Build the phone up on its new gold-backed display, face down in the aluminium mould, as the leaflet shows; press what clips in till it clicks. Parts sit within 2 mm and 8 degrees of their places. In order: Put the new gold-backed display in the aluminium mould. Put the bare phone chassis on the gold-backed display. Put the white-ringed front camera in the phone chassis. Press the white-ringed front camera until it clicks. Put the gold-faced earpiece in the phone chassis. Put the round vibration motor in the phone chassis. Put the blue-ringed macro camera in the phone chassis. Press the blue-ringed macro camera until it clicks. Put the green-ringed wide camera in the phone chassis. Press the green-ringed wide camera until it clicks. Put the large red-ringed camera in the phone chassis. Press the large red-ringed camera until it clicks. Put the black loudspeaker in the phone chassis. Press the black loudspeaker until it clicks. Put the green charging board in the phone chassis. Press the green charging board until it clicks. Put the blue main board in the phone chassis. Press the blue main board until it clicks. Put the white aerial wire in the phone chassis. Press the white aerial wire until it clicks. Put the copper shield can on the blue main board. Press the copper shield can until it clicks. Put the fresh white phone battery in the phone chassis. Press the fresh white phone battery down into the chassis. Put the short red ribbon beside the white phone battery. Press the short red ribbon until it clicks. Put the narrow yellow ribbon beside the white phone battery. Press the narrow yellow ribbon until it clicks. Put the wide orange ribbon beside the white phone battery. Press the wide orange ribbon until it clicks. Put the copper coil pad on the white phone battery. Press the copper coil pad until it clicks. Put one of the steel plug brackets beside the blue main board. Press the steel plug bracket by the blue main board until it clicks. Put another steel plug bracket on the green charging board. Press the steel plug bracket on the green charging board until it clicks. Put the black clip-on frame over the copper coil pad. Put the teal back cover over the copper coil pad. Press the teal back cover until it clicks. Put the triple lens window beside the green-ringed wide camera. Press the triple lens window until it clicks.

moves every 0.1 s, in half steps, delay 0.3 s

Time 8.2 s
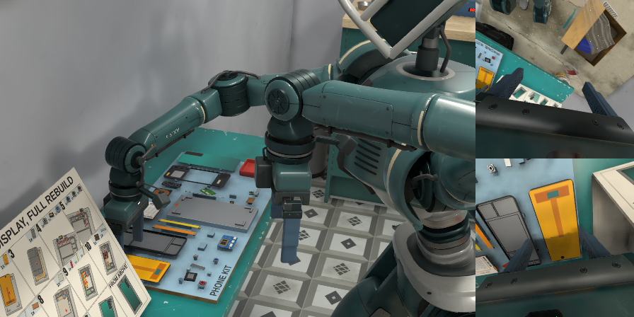C525 R453702560500600500472500404084e502633615 L523635472500600500508500400110e582575425

R497524488
R500518493
R500510500
R500506500
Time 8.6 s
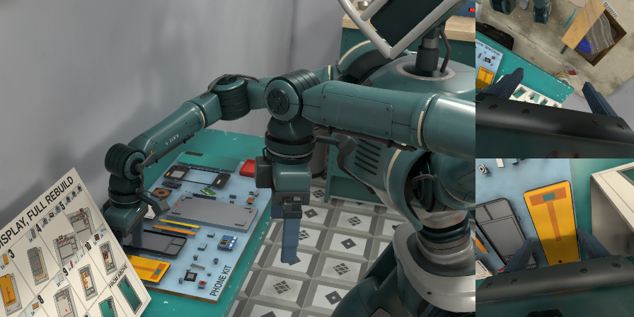C525 R453705558500600500472500404084e502635612 L523635472500600500508500400110e582575425

hold
hold
R498500501501500502486
hold
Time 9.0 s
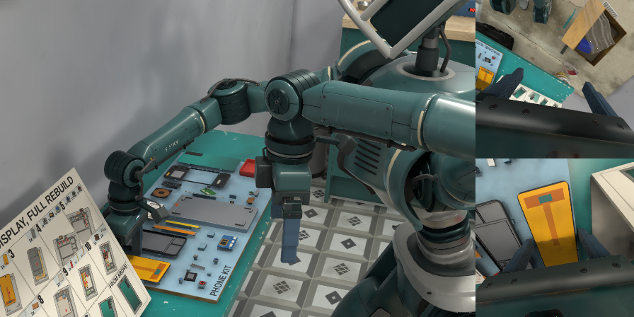C525 R453708557500600500472500404084e502637611 L523635472500600500508500400110e582575425

R500500500
hold
hold
R500500500500500500494
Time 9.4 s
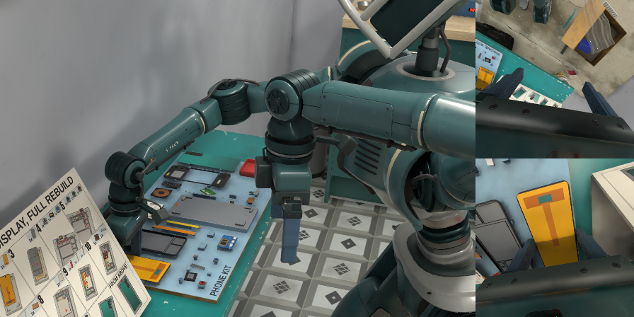C525 R453708557500600501472500404075e502637611 L523635472500600500508500400110e582575425

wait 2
R503480505
R511462514
R530464542
R549478569
R558488584
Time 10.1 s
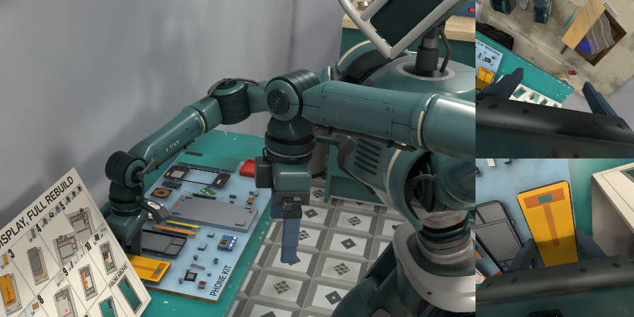C525 R453707557500600501472500404075e502636612 L523635472500600500508500400110e582575425

R562496586
R564500585
R565502587
R563502588
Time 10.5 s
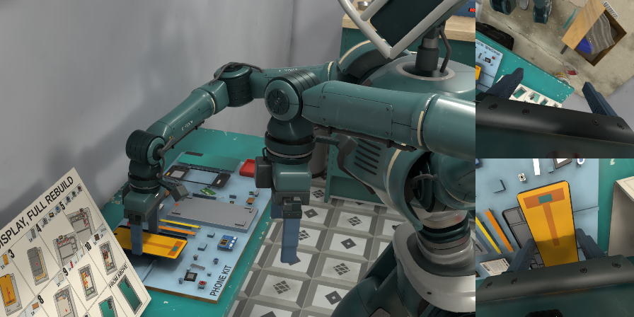C525 R462701570499600500472500404075e505632630 L523635472500600500508500400110e582576425

R563502588
R562502586
R561504585
R556508576
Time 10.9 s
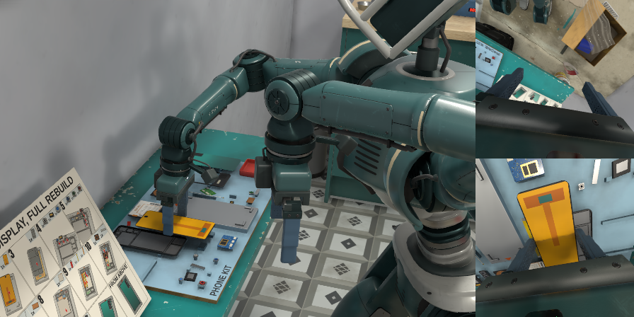C525 R476701589499600500472500404075e516631651 L523635472500600500508500400110e582576425

R546510564
R531514544
R519518528
R510512513
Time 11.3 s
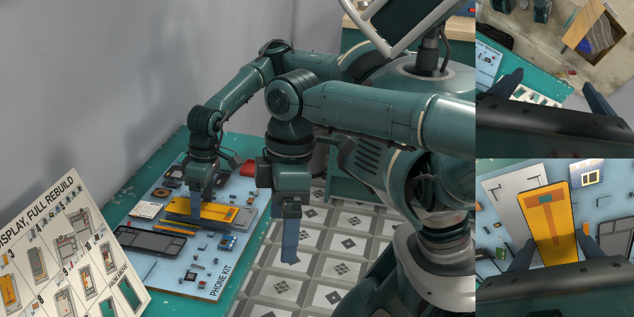C525 R490702608499600500472500404075e532629667 L523635472500600500508500400110e582576425

hold
R500500500
hold
R498500501
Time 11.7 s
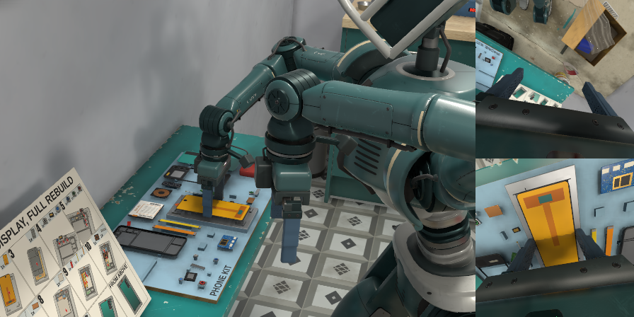C525 R495704614500600500472500404075e539628671 L523635472500600500508500400110e582575425

R497504502
R497508502
R498508501
R500508500
R500506500
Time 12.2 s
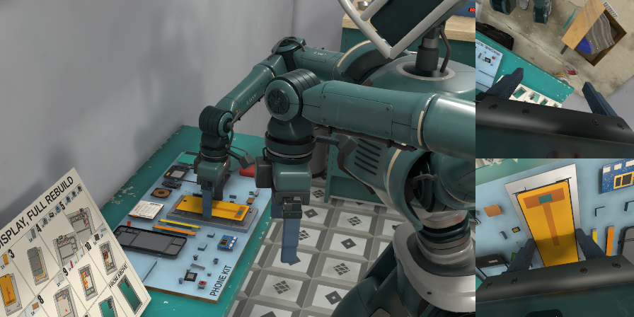C525 R494705615500600501472500404075e539628671 L523635472500600500508500400110e582575425

R500504500498500501514
R500502500498500501505
hold
hold
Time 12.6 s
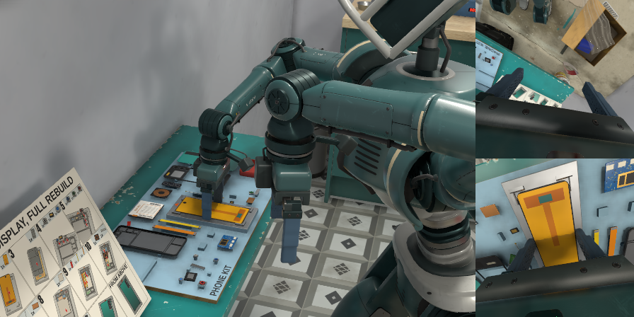C525 R494707615499600500472500404075e538629671 L523635472500600500508500400110e582575425

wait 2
R494484494e490488495
R482470483500500500504e479486489
R459472459
R439482439
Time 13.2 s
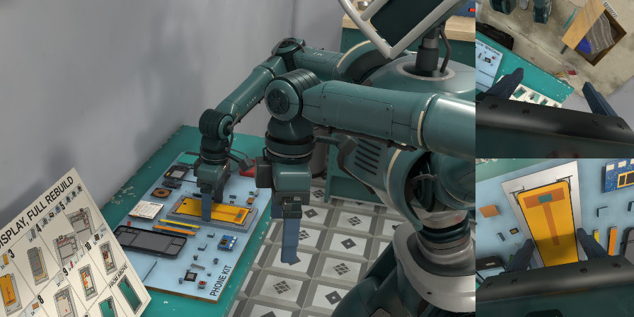C525 R494707615499600500472500404080e539629671 L523635472500600500508500400110e582575425

R429492429
R426496428
R426498428500500500500
R428502427
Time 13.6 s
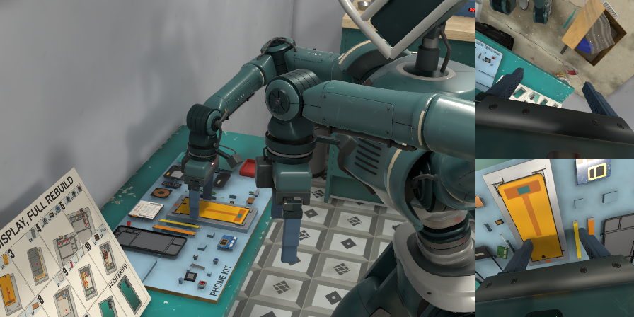C525 R486702606499600500472500404084e529628665 L523635472500600500508500400110e582575425

R434504435500500500500
R445508444
R460512461
R475516478
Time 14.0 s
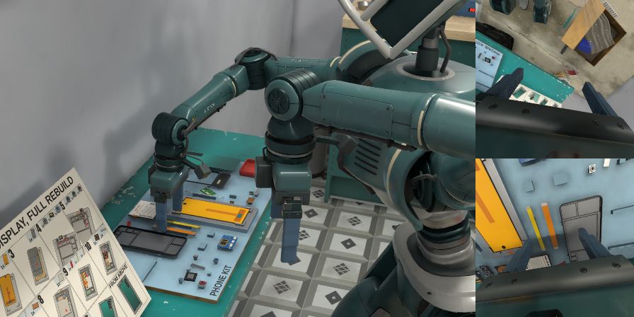C525 R469701590500600500472500404084e514630648 L523635472499600500508500400110e582575425

R488512491
hold
hold
hold
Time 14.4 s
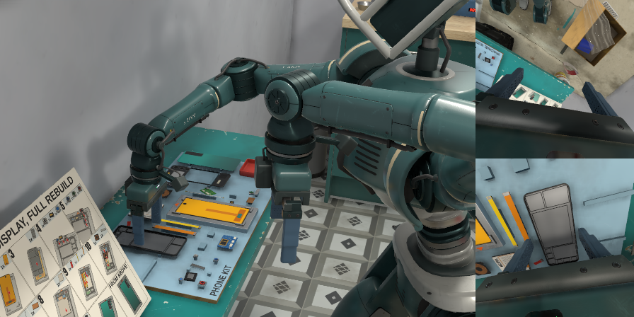C525 R460704581500600500472500404084e508633636 L523635472500600500508500400110e582575425

hold
R500508500
R503514501
R503514501
R500512500
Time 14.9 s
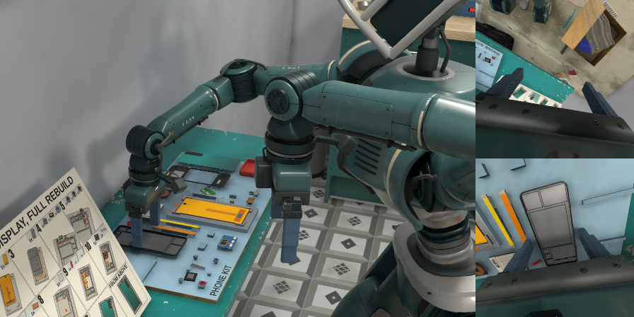C525 R459704581500600500472500404084e508633636 L523635472500600500508500400110e582576425

R500508500
R500504500
hold
R500500500500500500486
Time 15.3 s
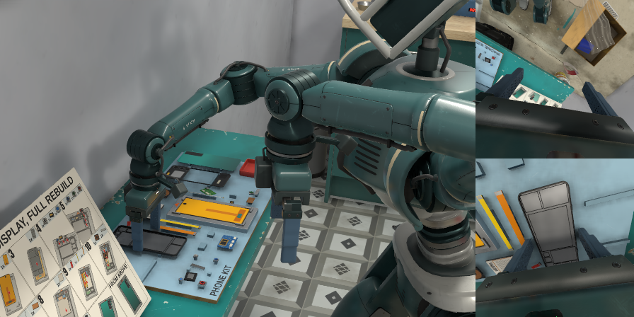C525 R460707581500600500472500404084e508634635 L523635472500600500508500400110e582576425

hold
hold
hold
hold
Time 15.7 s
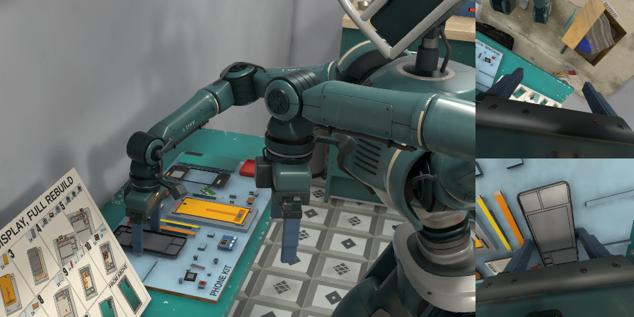C525 R460708581500600500472500404080e508635635 L523635472500600500508500400110e582576425

R500500500500500500494
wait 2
R506480506
R514464515
R537466538
R562478560
R574488572
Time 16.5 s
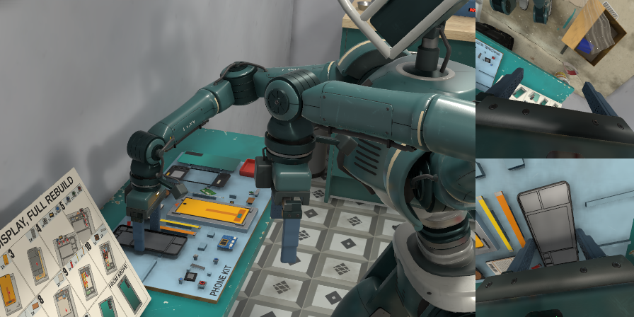C525 R460706581500600500472500404075e508634636 L523635472500600500508500400110e582576425

R575496574
R576502575
R575502574
R568506566
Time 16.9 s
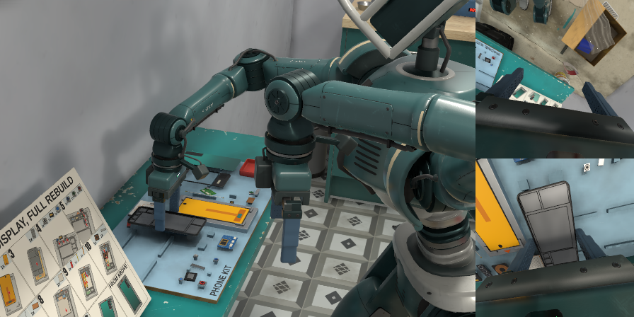C525 R472700593499600500472500404075e517630651 L523635472500600500508500400110e582576425

R558510556
R540514539
R523516523
R512512512
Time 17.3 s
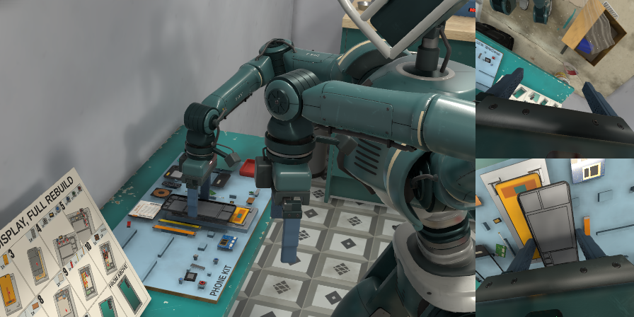C525 R488701609499600500472500404075e532628667 L523635472500600500508500400110e582576425

hold
hold
hold
R500502500
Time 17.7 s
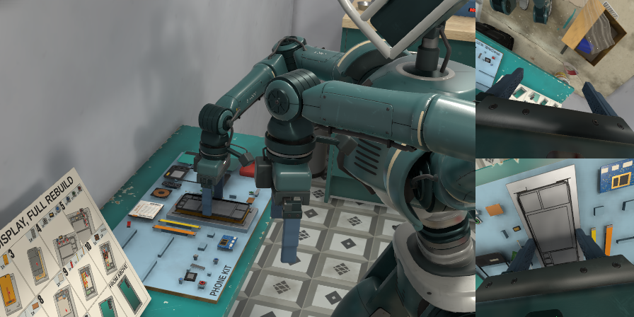C525 R494704615500600500473500404075e539628671 L523635472500600500508500400110e582576425

R500506500
R499508498
R499506498
R500506500
R500506500
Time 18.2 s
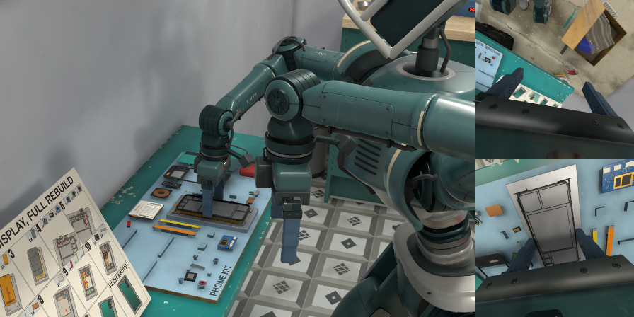C525 R494705615500600500472500404075e539628671 L523635472500600500508500400110e582576425

R500506500
R500508500e496498498
Re496498498
hold
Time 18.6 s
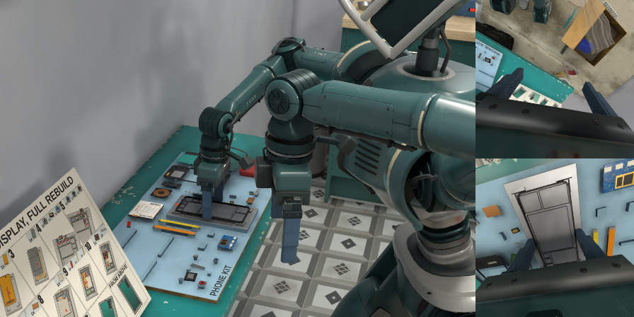C525 R494706615500600500472500404075e539629671 L523635472499600500508500400110e582575425

R500506500
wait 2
R500502500
R500500500500500500514
R500500500500500500505
hold
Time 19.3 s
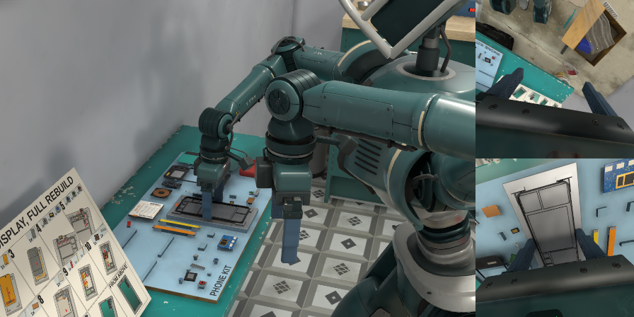C525 R494706615500600500472500404075e538628671 L523635472499600500508500400110e582575425

hold
R499496498
R499484491
R497472476500500500460
R493474443500500500460
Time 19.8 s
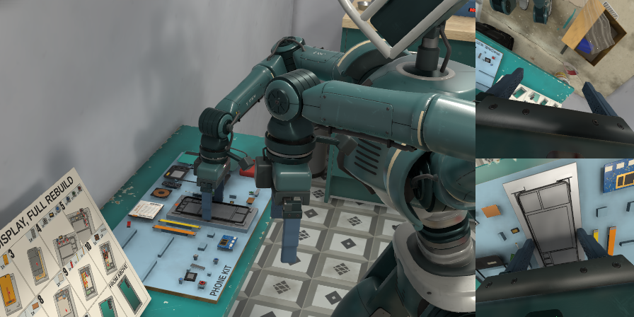C525 R494706615500600500472500404080e538628671 L523635472500600500508500400110e582575425

R489484413500500500460
R486492401500500500460e427506441
R487498398500500500463
R487500398
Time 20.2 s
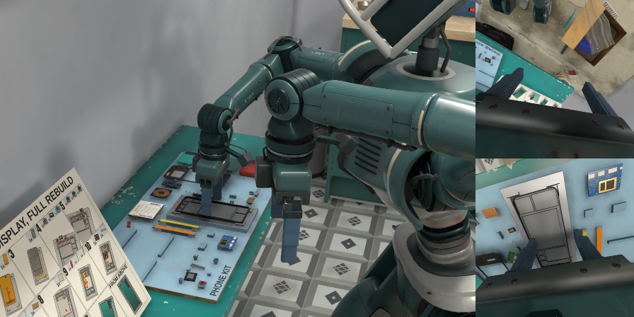C525 R494701608500600500472500404063e534628668 L523635472499600500508500400110e582575425

R488502400
R489506408
R491512424
R494518448
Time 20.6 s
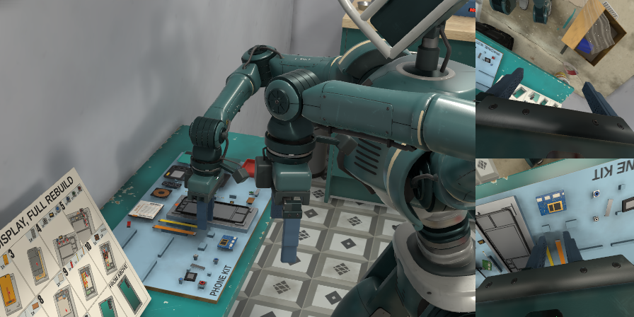C525 R490701586500600501472501404027e518630653 L523635472500600500508500400110e582575425

R496520470
R497512488
hold
hold
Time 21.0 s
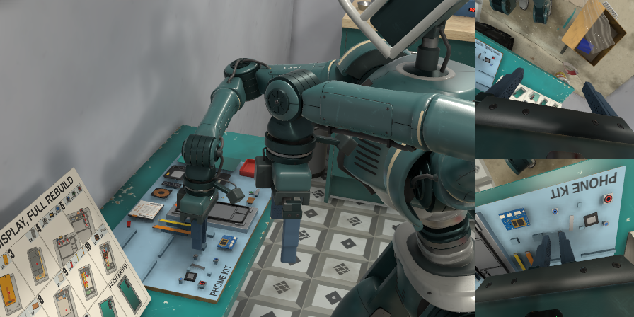C525 R488703569500600501472501404017e510634639 L523635472500600500508500400110e582575425

hold
hold
R500508500
R500516500
R500516500
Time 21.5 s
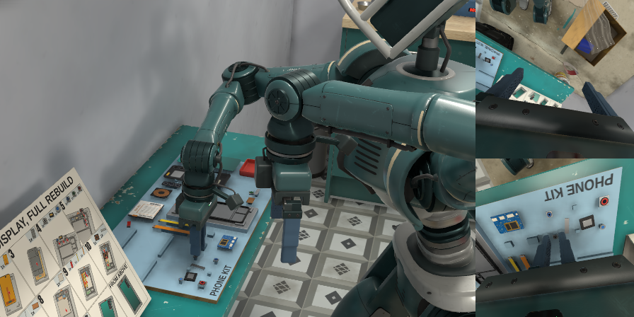C525 R488705567500600500472500404017e509635637 L523635472500600500508500400110e582575425

R500512500
R500508500
R500504500
hold
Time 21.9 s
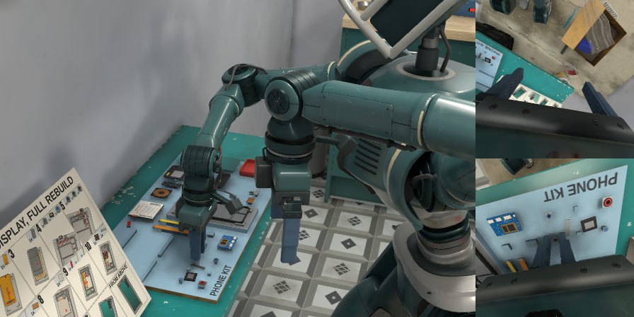C525 R488708567500600500472500404017e509636637 L523635472500600500508500400110e582575425

R500500500500500500491
hold
hold
hold
hold
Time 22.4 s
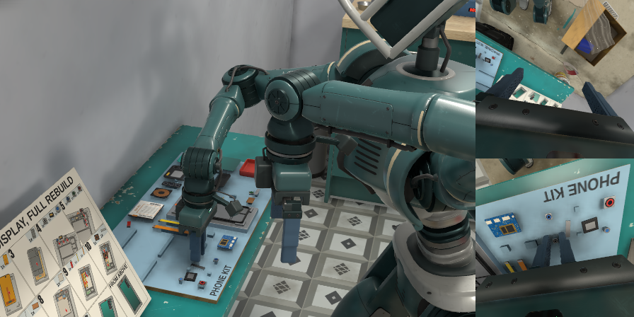C525 R488708567500600500472500404016e509637637 L523635472500600500508500400110e582575425

R500500500500500500497
R500500500500500500505
hold
hold
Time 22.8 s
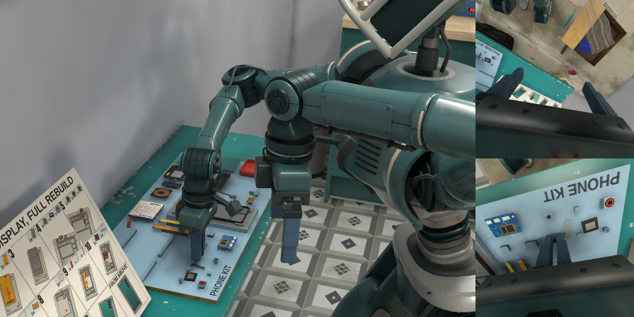C525 R488708567500600500472500404008e509637637 L523635472500600500508500400110e582575425

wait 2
R499482503
R498464513
R492462545
R487472576
R483484592
R482494598
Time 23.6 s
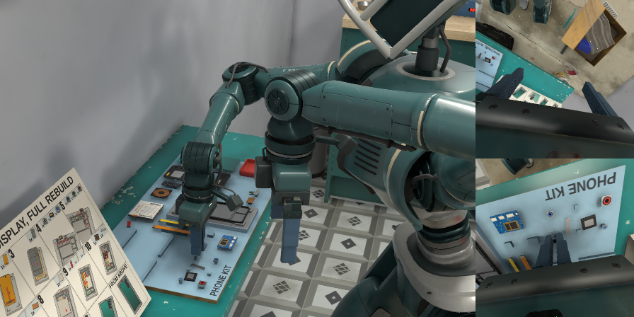C525 R488704568499600500472500404008e510635639 L523635472500600500508500400110e582575425

R480498599
R482500598
R482502598
R483504595
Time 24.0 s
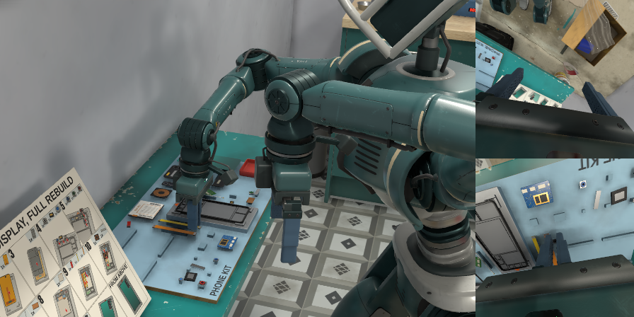C525 R484700588500600500472500404008e518631653 L523635472500600500508500400110e582575425

R484506585
R487510571
R491514550e518492515
R494516529
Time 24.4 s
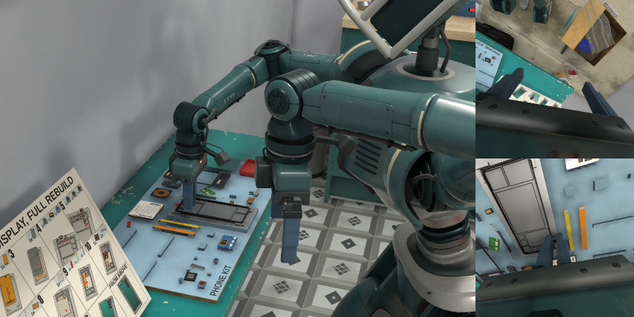C525 R481700609500600500473500404008e529628664 L523635472500600500508500400110e582575425

R497510514
hold
hold
hold
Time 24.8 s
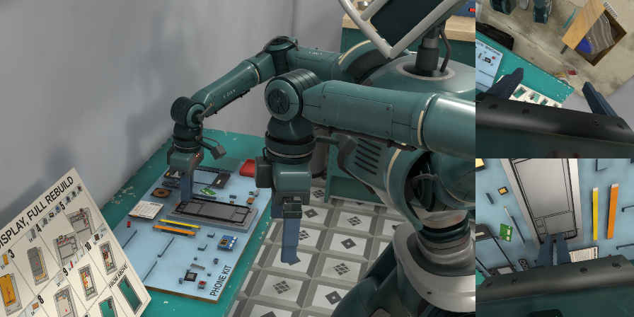C525 R478703621500600500473500404008e533627668 L523635472499600500508500400110e582575425

R501504497500498500500
R501508497500496500500
R499510498
R500508500
R500504500
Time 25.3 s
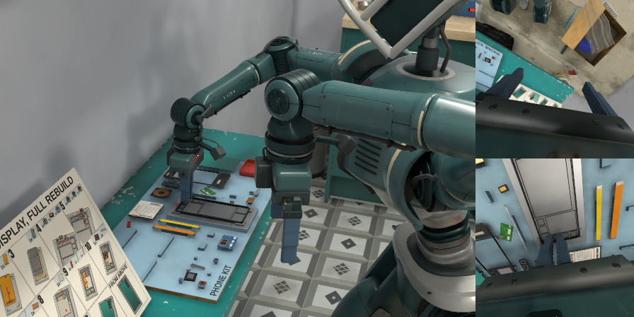C525 R478704621500600500473500404008e533628668 L523635472500600500508500400110e582575425

R500502500500500500514
R500502500500500500505
hold
hold
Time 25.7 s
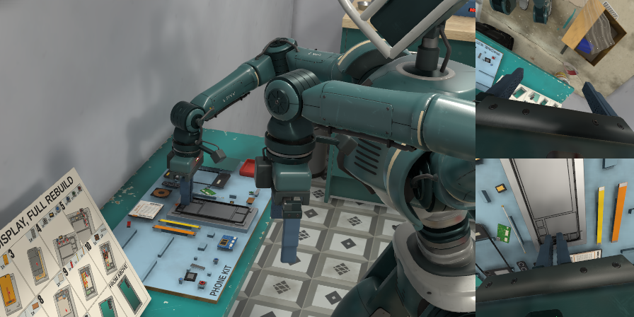C525 R478706621500600500474500403008e533628667 L523635472500600500508500400110e582575425

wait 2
R500494500
R500490500
R500492500
hold
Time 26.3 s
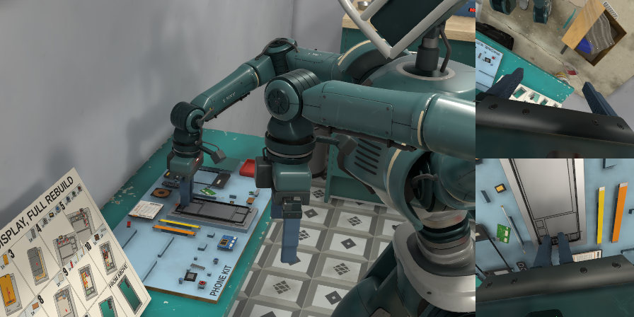C525 R478706621500600500474500403013e533628667 L523635472500600500508500400110e582575425

hold
R500500500500500500487
hold
hold
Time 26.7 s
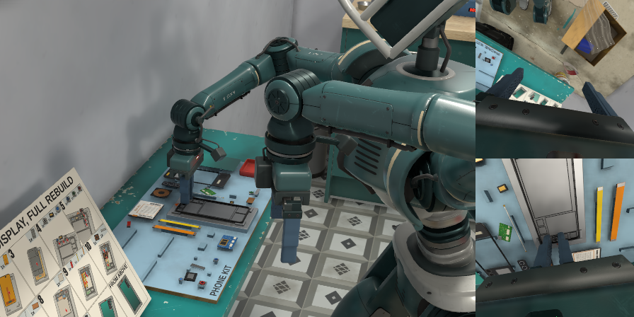C525 R478704621500600500474500403013e533628667 L523635472500600500508500400110e582575425

hold
hold
R500504500
R500506500
